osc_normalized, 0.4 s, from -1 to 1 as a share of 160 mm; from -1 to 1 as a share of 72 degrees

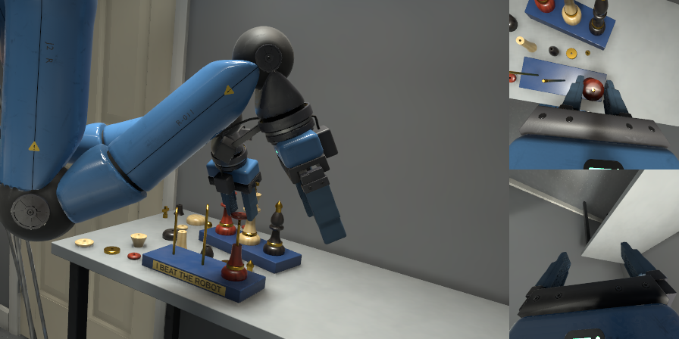R 375 -358 281, 41 -20 -89, 49 87 3, 94. L 502 8 175, 43 19 -88, 41 -91 0, 38. Base. Camera -95 -835 467, 58 79 -19, 81 -57 10

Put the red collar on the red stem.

[0.000, 0.000, 0.000, 0.000, 0.000, 0.000, -1.00, 0.000, 0.003, -0.034, 0.000, 0.000, 0.000, 0.39, 0.000, 0.000, 0.000]
